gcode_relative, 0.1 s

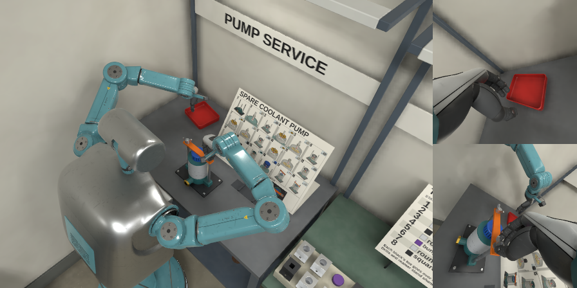R 426 -62 214, 0 6 -100, 42 91 6, 9, tips 17 33 124, 24 58 125, 6 57 125. L 623 242 154, 0 0 -100, -76 -65 0, 38, tips 15 -20 124, 23 -74 125, 6 -73 125. Base. Camera -157 -635 1240, 48 44 -76, 70 -71 3

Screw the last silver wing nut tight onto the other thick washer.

T1 G91 G1 X0.0 Y0.0 Z0.0 A0.0 B0.0 C0.0 S0.0
T2 G91 G1 X0.0 Y0.0 Z0.0 A0.0 B0.0 C0.0 S38.5
